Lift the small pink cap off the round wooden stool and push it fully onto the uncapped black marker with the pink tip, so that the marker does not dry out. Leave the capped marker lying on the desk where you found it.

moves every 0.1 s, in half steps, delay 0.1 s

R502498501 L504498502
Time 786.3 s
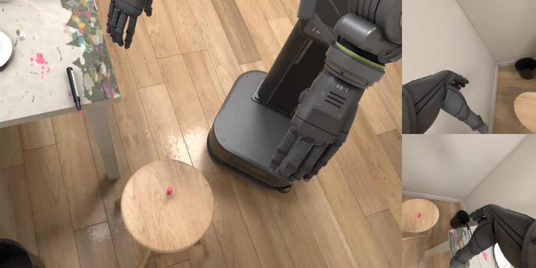C565 R487652378500600500455500411081t513490603i518589604m503589605r489590602l476588586e506639466 L545606298500600500545500589080t513510603i518411604m503410605r489410602l476412586e629582331

R502502501 L504504502
R502514501e500516500 L504516502e497518501
R504532502e500534500 L504532502e497536501
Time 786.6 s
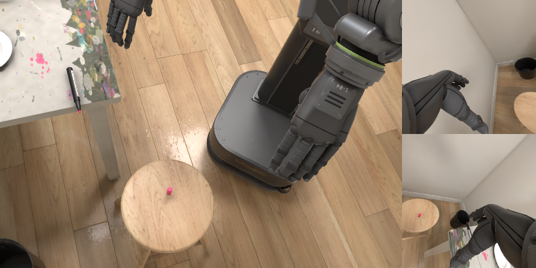C565 R487652378500600500455500410081t513490603i518589604m503589605r489590602l476588586e506639466 L545606298500600500545500589080t513510603i518411604m503410605r489410602l476412586e629582331

R504550502e500550500 L504550502e498552499
R502564501e503558503 L502564501e500558496
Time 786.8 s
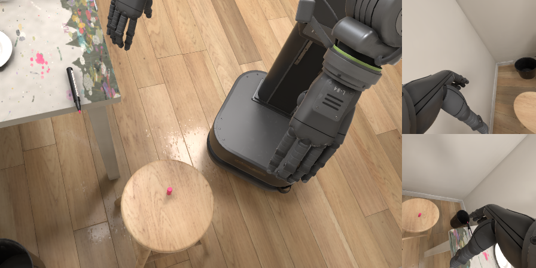C565 R487654378500600500455500410081t513490603i518589604m503589605r489590602l476588586e506641466 L545608298500600500545500589080t513510603i518411604m503410605r489410602l476412586e629583331

R502564501e503558503 L502564501e500558496
R502558501e501554503 L504558502e499556497
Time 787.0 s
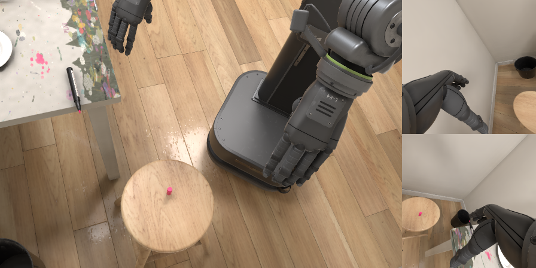C565 R487659378500600500455500411081t513490603i518589604m503589605r489590602l476588586e506646467 L545613298500600500545500589080t513510603i518411604m503410605r489410602l476412586e629588331

R504552502e500554500 L504552500e497556501
R504552502e500554500 L504554502e497556501
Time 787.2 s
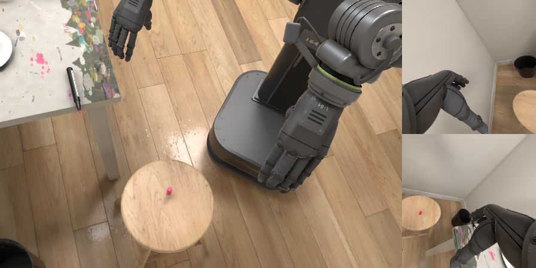C565 R487664378500600500455500411081t513490603i518589604m503589605r489590602l476588586e506650467 L545618298500600500545500589080t513510603i518411604m503410605r489410602l476412586e629592330

R504550502e498554499 L504552502e497556501
R502550501e498554499 L504552502e497556501
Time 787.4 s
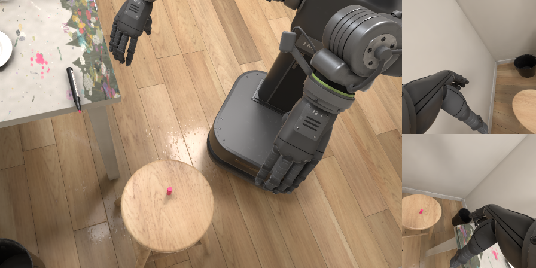C565 R487668378500600500455500411081t513490603i518589604m503589605r489590602l476588586e506655467 L545623298500600500545500589080t513510603i518411604m503410605r489410602l476412586e629597330

R502544501e497552497 L504544502e494556504
R503530499e496542494 L504530502e493546506
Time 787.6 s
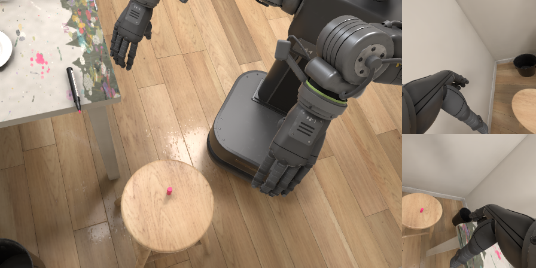C565 R487672378500600500455500411081t513490603i518589604m503589605r489590602l476588586e506659467 L545627298500600500545500589080t513510603i518411604m503410605r489410602l476412586e629601330

hold
hold
